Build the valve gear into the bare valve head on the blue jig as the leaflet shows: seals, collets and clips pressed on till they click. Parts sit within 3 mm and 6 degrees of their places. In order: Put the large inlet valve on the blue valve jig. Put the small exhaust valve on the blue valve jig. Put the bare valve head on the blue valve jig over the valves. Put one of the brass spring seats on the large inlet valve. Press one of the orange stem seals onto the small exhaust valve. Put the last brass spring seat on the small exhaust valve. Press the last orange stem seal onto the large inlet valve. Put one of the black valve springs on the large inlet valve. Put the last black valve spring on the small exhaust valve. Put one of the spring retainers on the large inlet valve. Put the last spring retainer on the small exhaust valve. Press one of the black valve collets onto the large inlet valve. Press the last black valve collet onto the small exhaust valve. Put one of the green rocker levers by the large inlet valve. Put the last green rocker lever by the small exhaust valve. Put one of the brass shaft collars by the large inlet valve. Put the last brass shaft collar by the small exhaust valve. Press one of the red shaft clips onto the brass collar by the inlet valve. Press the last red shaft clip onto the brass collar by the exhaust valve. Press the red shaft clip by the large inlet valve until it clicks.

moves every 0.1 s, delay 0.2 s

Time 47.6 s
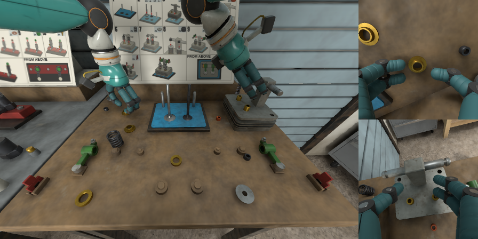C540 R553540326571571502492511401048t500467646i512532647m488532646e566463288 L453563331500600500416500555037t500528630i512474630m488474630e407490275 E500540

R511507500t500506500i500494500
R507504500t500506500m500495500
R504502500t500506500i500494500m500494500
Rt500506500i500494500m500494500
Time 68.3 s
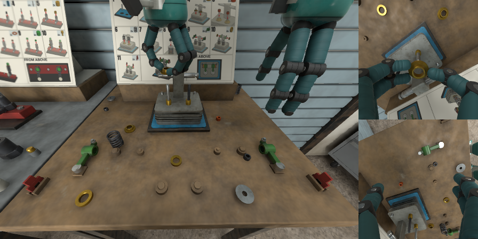C540 R543527302499600500474500403125t500428647i512571647m488571648e611468270 L492527321498600501420498560024t500522629i512481631m488481631e428473285 E500540

hold
R499500501t500509500i500491500m500492500 L500501500
R499501502t500513500i500488500m500488500 L500505500
R498502504i500489500m500488500 L500511500499500499500
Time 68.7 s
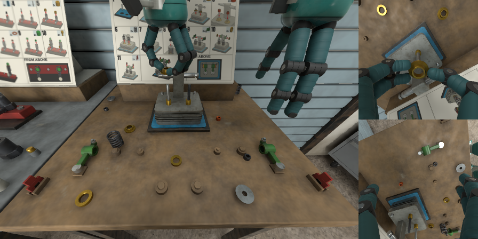C540 R543528302499600500474500403126t500427646i512572647m488571647e611468270 L492528321498600501420498560024t500522629i512481631m488481631e428473285 E500540

R497503507t500508499i500490499m500489499 L500516500499500498500
R496504509t500507500i500489500m500489500 L499521501
R495505509t500506500i500489500m500488500 L499526500
R495505509t500506500i500488500m500488499 L500527500
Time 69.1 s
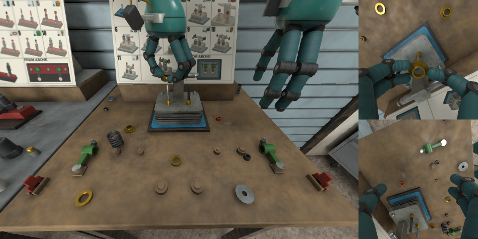C540 R541529305499600500474499403098t500440646i512556647m488555646e609469272 L492534321500600500420500560024t500522629i512481631m488481631e427477284 E500540

R496505509t500507500i500488496m500488495 L500524500
R496505509t500508500i500488492m500488490 L500519500
R495506508t500509500i500487485m500487486 L500515500
R496507509t500509497i500489488m500489489 L500511500
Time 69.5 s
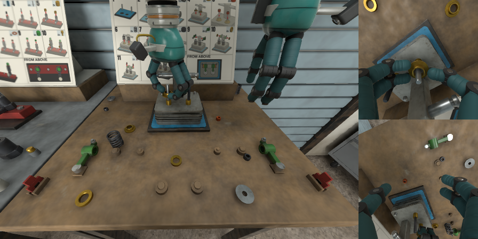C540 R539531309499600500474500403075t500448646i512541643m488539642e606471274 L492545321500600500420500560024t500522629i512481631m488481631e428483284 E500540

R496507509t500509493i500490492m500490494 L500509500
R496507508t500509489i500490497m500491497 L500507500
R496507507t500512486i500489499m500492499 L500505500
R496508507t500511490i500495500 L500503500
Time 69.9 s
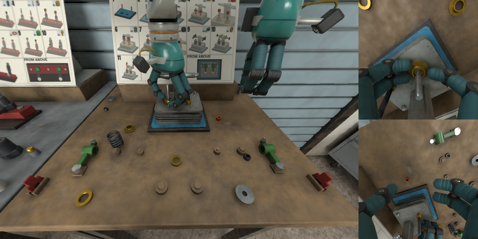C540 R537534312499600500474500403049t500460639i512527631m488526631e603472276 L492549321500600500420500560024t500522629i512481631m488481631e428485283 E500540

R496508508t500509495i500495500m500495500
R496508508t500506499i500497500m500496500
R497508507t500505500
R497509506t500508500
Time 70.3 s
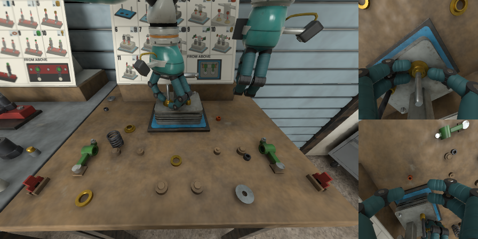C540 R536537316499600500474500403030t500473630i512520631m488520630e600475277 L492550321500600500420500560024t500522629i512481631m488481631e428485283 E500540

R496509506t500506498i500497499m500498499
R496510506t500503500i500499500m500499500
R497510507t500502499i500497499m500497499
R497510506t500507497i500494497m500494497
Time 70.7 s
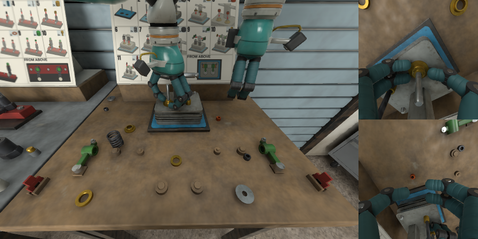C540 R534541318499600500474500403021t500479629i512517630m488518630e597477278 L492550321500600500420500560024t500522629i512481631m488481631e428485283 E500540

R498509505t500501500i500499500m500499500
R498509505i500503501m500503501
R497510505i500504502m500504502
R497511504t500499501
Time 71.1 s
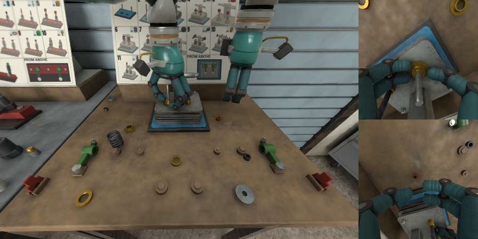C540 R533546321499600500474500403016t500482628i512515630m488515629e595479279 L492549321500600500420500560024t500522629i512481631m488481631e428485283 E500540

R498511504500500499500
R499511504
R499510503
R499510502
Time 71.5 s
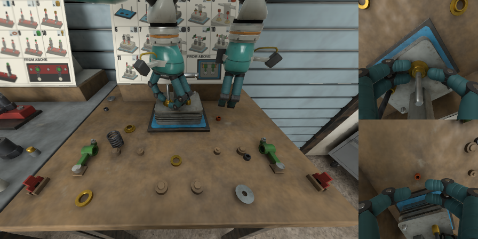C540 R532550323500600500474500403020t500481629i512518631m488518630e592482280 L492549321500600500420500560024t500522629i512481631m488481631e428485283 E500540

R499511502
R499512502
R499513501
R500512501
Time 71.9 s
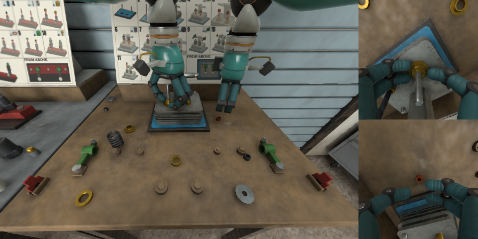C540 R532555323500600500474500403020t500481629i512518631m488518630e591484280 L492550321500600500420500560024t500522629i512481631m488481631e428485283 E500540

R500510500
R500507500
hold
hold
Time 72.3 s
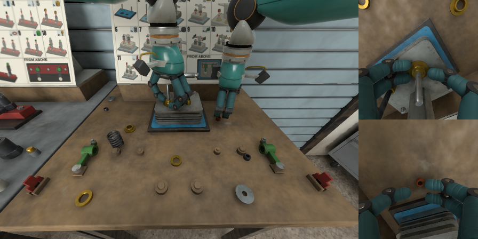C540 R532560324500600500474500403020t500481629i512518631m488518630e590487280 L492550321500600500420500560024t500522629i512481631m488481631e428485283 E500540

hold
R500503500 Lt500496498i500503499m500503499
R500507499501501500500 Lt500499500i500501500m500501500
R500513499 Lt500502500i500498500m500498500
R500515499t500505500i500496500m500496500 L500499500t500503500i500497500m500497500
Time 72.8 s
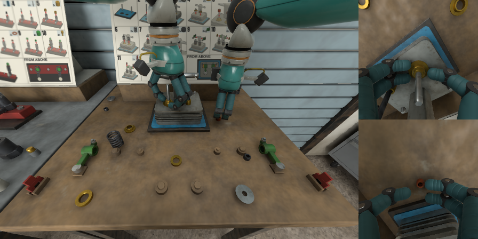C540 R532561324500600500474500404020t500481629i512518631m488518630e590487279 L492550321500600500420500560024t500522629i512481631m488481631e428485283 E500540

R500512499t500506500i500495500m500495500 L500495500t500505500i500494500m500494500
R500507500i500495500 L500488500i500494500m500494500
Rt500504500i500495500m500495500 L500477500t500502500
Ri500495500m500495500 L499468500
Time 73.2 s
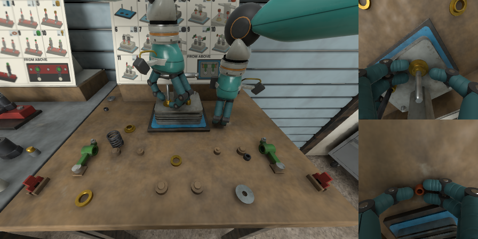C540 R532566323500600501473501404011t500486629i512514631m488514630e590490279 L492547321500600500420500560033t500526629i512477631m488476631e428484283 E500540

Rt500503500i500495500m500495500 L495465499500501500500e492479502
Rt500498500i500498500m500501500 L488471496499502500500t500501500i500499499
Rt500501499i500499499m500499499 L476485492499504500500
Rt500504497i500497498m500497498 L465501490500506500500
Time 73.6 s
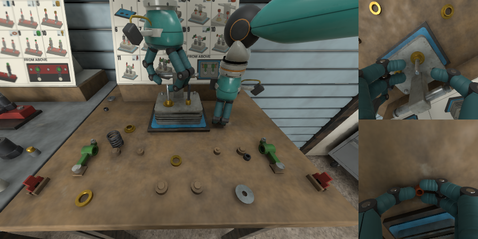C540 R531566323500600501473501404006t500487630i512510631m488511631e589490279 L490534320500600500421500561036t500527629i512474631m488474631e424476284 E500540

R499498500t500506497m500496498 L461517489500507500500
R500494500t500504498i500498498 L463526489499507500500
R500489500i500497498m500496498e502491502 L466533489499507500500
R500486500i500496498m500495498 L470536491500507500500
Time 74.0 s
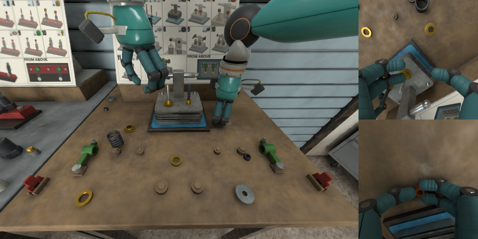C540 R532565323500600501473501404005t500488629i512509631m488511631e590490279 L475539315500600500427500569037t500528629i512474630m488474631e409479279 E500540

R500488500t500504498 L476538493500506500500
R500492500 L482537495500505500500
L490528497
Rm500495497 L497516499
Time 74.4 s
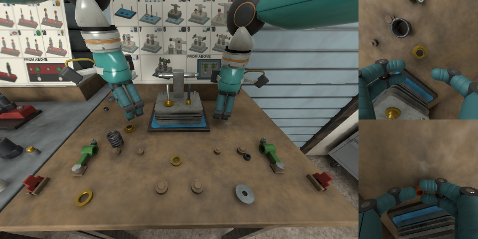C540 R532560323500600501473501404005t500488629i512509630m488511631e591486280 L464555312501600500434501575037t500528629i512474630m488474631e401486273 E500540

L500507500
hold
hold
Rm500494497
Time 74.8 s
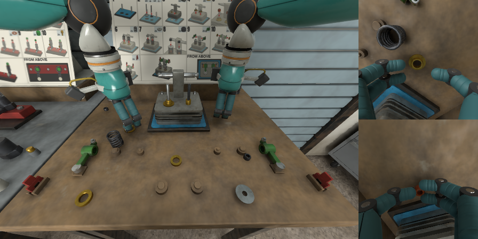C540 R531560323500600501473501404005t500488629i512509630m488511631e591486280 L463559311501600500434501575037t500528629i512474630m488474631e401489272 E500540

Rt500505498i500496498 L500500500
Ri500495498 L500503500
L501508499500501501500
L501513499
Ri500495497m500493496 L501515500
L500512500
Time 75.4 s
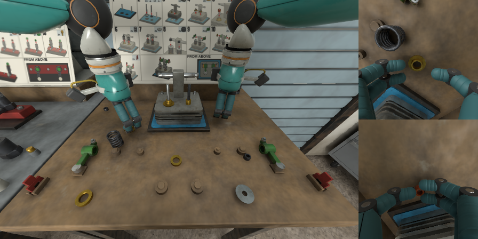C540 R532560323500600501473501404004t500488629i512509631m488511631e591486280 L463561311500600500435500576037t500528629i512474630m488474631e401490272 E500540

L500507500
L500503500
hold
Lt500495500i500504500m500504500
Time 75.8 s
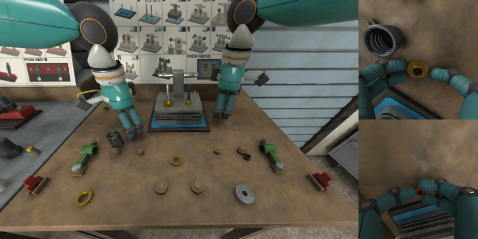C540 R531560323500600501473501404004t500488629i512509631m488510631e591486280 L463566311500600500435500576037t500528629i512474630m488474631e402492272 E500540

R500500500 Lt500494500m500505500
Li500505500m500505500
Lt500497500i500504500m500505500
Lt500498500i500504500m500505500
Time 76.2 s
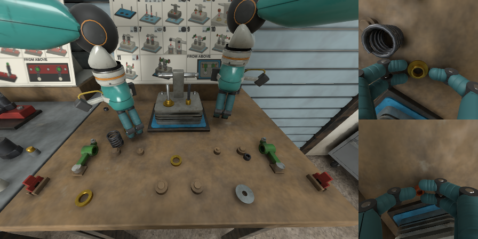C540 R531560323500600501473501404004t500488629i512509631m488510631e591486280 L463566311500600500435500576028t500523629i512477630m488478630e402492272 E500540

Lt500498500i500504500m500505500
Lt500502500i500504500m500500501
Lt500500499i500501500m500501499
Lt500497498i500502499m500502498
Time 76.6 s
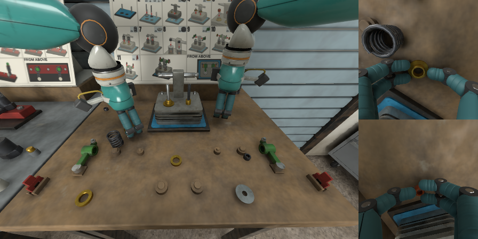C540 R531560323500600501473501404004t500488629i512509631m488510631e591486280 L463566311500600500435500576024t500522630i512481631m488482631e402492272 E500540

Lt500495498i500502499m500504498
Lt500496499m500503499
L500497500
L500494500t500496498
L500490500t500494497i500504498m500505498
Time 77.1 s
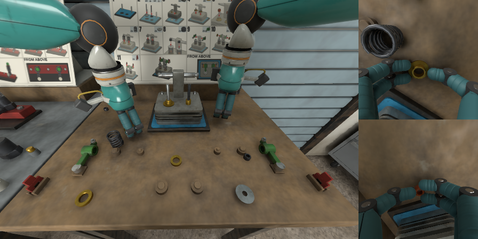C540 R531560323500600501473501404004t500488629i512509631m488510631e591486280 L463566311500600500435500576023t500522629i512481630m488482630e402492272 E500540

L500487500e498490502
L500488500
L501492500
L500496500
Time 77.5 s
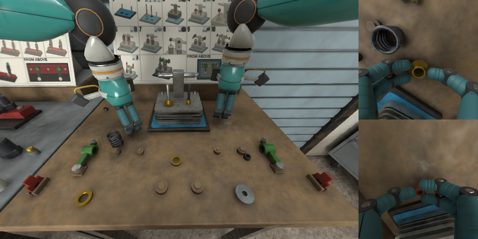C540 R531560323500600501473501404004t500488629i512509631m488510631e591486280 L463561311500600500435500576023t500522630i512481630m488482630e401488272 E500540

Li500505498m500506498
hold
hold
R501492499 L503493500500498500500
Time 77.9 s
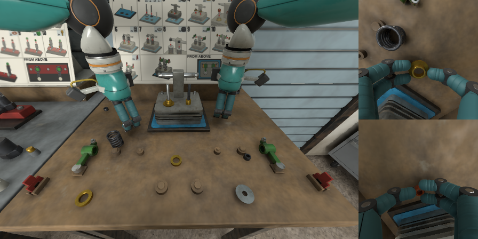C540 R532560323500600501473501404004t500488629i512509631m488510631e591486280 L463560311500600500435500576023t500522630i512481630m488482631e401488272 E500540

R502482497 L508483501500496500500t500493497
R504468493 L517471504500494500500
R506458487 L525463505500491500500
R510452480 L532461507500488500500
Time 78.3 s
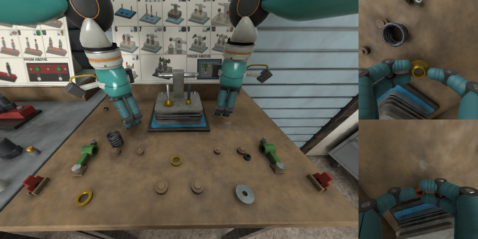C540 R532555322500600501473501404004t500488629i512509631m488510631e593482279 L465555312500600500432500573023t500522630i512481630m488482631e403485274 E500540

R514453473 L536462508500486500500
R517460468 L539465508501486500500m500507497
R517470467e526479484 L539468508501487500500i500506498
R514482473 L541471508500487500500
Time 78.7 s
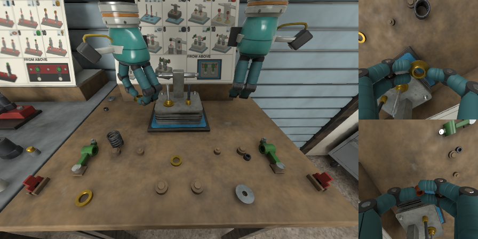C540 R537535313500600501473501404004t500488629i512508630m488510631e604472275 L479538315500600500420500560023t500522630i512481630m488482631e415479281 E500540

R510491481 L543473509501487500500
R505498490t500505498i500496498m500492495 L542484509501488500500
R502499497 L537495508501491500500
L524503505500494500500
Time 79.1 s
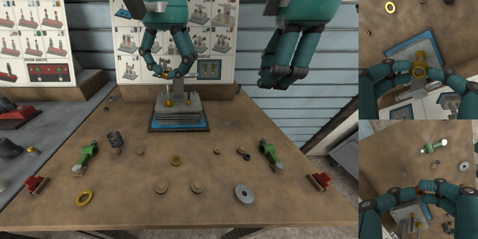C540 R542528303500600501473501404004t500488629i512508630m488510631e610468271 L497526319499600501410499543023t500522630i512482631m488482631e433474286 E500540

L511506503500497499500
L504505501501499499500
hold
L500500500
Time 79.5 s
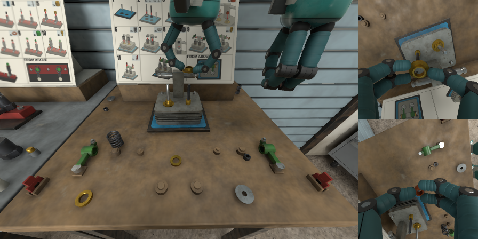C540 R543528302500600501473501404004t500488629i512508630m488510631e610468271 L506527321500600501407499536023t500522630i512482631m488482631e441474286 E500540

hold
hold
L499503500
L500507500500500501500
L500514501e502503500
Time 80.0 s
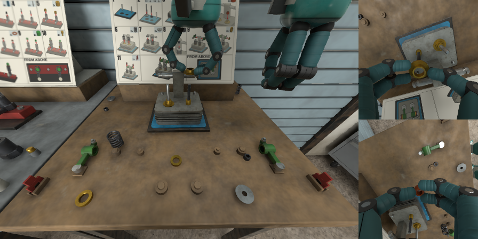C540 R543528302500600501473500404004t500488629i512508630m488510631e610468271 L507528321500600502407499536023t500522630i512482631m488482631e440475286 E500540

L500520501500500501500
L500525501
L500526500
L500525500
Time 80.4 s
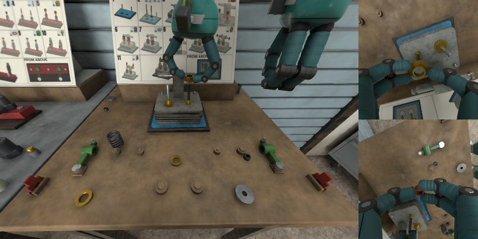C540 R543528302500600500473500404004t500488629i512508630m488510631e610468271 L506535321498600501407498535023t500522630i512482631m488482631e441478286 E500540

L500522500
L500517500501500500500
L500512500
L500510500
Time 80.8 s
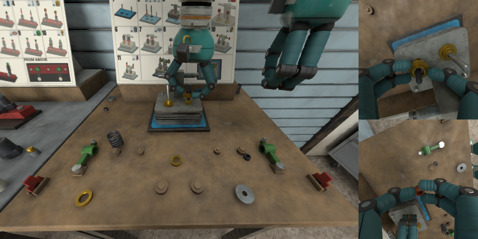C540 R543528302500600501473500404004t500488629i512508630m488510631e611468271 L506545321498600502407498536023t500522630i512482631m488482631e442483285 E500540

L500509500
L500506500
L500503500
hold
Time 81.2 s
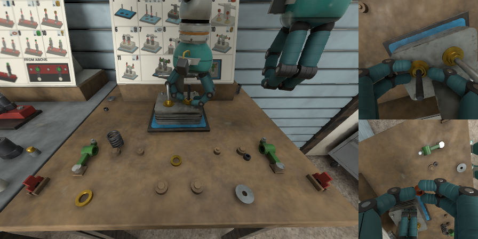C540 R543528302500600501473501404004t500488629i512508630m488510631e611468271 L506549321498600502407498536023t500522630i512482631m488482631e442485284 E500540

hold
hold
Lt500496498i500502499m500503499
Lt500499500i500501500m500501500
Ri500497499m500492494 Lt500502500i500498500m500498500
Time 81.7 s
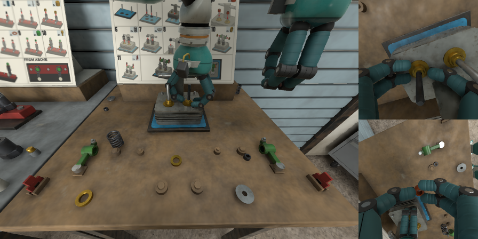C540 R543528302500600501473500404004t500488629i512508630m488510631e611468271 L506549321498600502407498536023t500522630i512482631m488482631e442485284 E500540

Lt500503500i500497500m500497500
Lt500505500i500495500m500495500
Li500494500m500493500
hold
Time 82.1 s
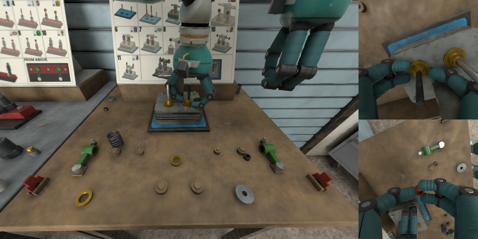C540 R543528302500600501473500404004t500488629i512508631m488510631e611468271 L506549321498600502407498536028t500525630i512479631m488480631e442485284 E500540

hold
Lt500500499
hold
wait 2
L500497500
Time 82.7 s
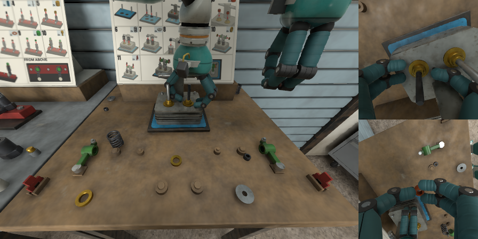C540 R543528302500600501473500404004t500488629i512508631m488510631e611468271 L506549321498600502407498536036t500527629i512475631m488474631e442485284 E500540

L500491500
L500480500
L500469500
R497500502500501500500 L496463498500501500500
R492500505500503500500 L489463496499504500500
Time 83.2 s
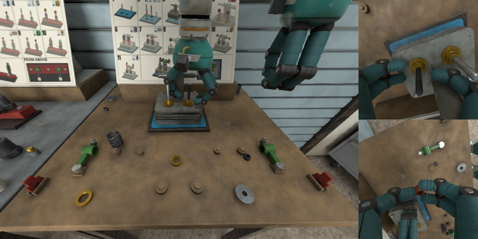C540 R543528302500600500473500404004t500488629i512508631m488510631e611468271 L506543321498600502407498536036t500527629i512475631m488474631e441481285 E500540

R483499509499507501500 L478468492499507500500e475481501
R473498514499513502500 L465476487499510500500
R469498517499516502500 L456486483499513500500
R470498517499517502500 L452495481498514500500
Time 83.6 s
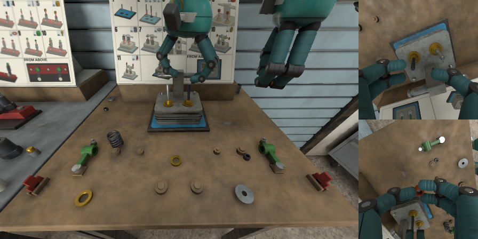C540 R535527306498600500463499407004t500488629i512508631m488510631e604469275 L497528318499600502411498545036t500527629i512475631m488474631e430474285 E500540

R471496516499517502500 L452499481498515500500
R471496516499518502500 L451502481499516500500
R471497516499518502500 L451503481499515500500
R471498516499518502500 L451504481499513500500
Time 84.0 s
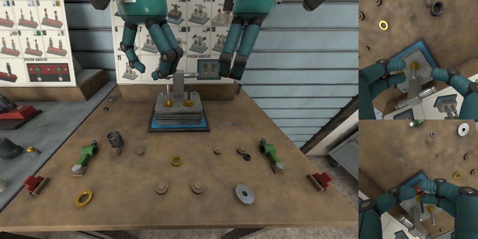C540 R524526312496600498443496418004t500488629i512508631m488510631e592470281 L479526310499600501421499561036t500527629i512475631m488474631e409474279 E500540

R471501515499517501500 L458503483499511500500
R472506515499515501500 L470502488499507500500
R479510512499511501500 L484501494499503500500
R488509508499507501500 L494501498
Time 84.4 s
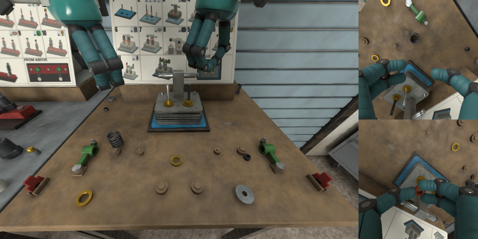C540 R510527320493600497422493438004t500488629i512508631m488510631e580472286 L459528302500600501434500575036t500527629i512475631m488474631e392473269 E500540

R495506504500503501500
hold
hold
hold
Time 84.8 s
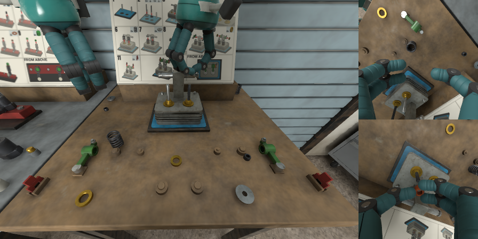C540 R506529322492600497418492443004t500488629i512508631m488510631e576473286 L457528301500600500435500576036t500527629i512475631m488474631e391473268 E500540

R500504500500500499500
R500508499500499498500
R499511499500499497500
R500512500500499497500
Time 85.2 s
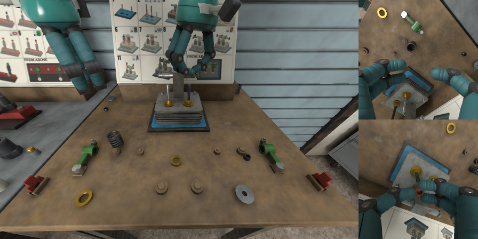C540 R506531322493600497419493442004t500488629i512508631m488510631e575474286 L457528301500600500434500576036t500527629i512475631m488474631e391473268 E500540

R500512500
R500512500500500499500
R500512500e498502501
R500513500
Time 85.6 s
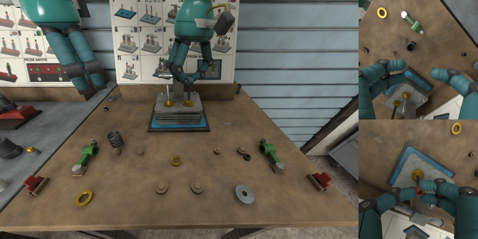C540 R506536321496600497419495442004t500488629i512508631m488510631e574476286 L457528301500600500434500576036t500527629i512475631m488474631e391473268 E500540

R500514500
R500517500
R500516501
R500513500
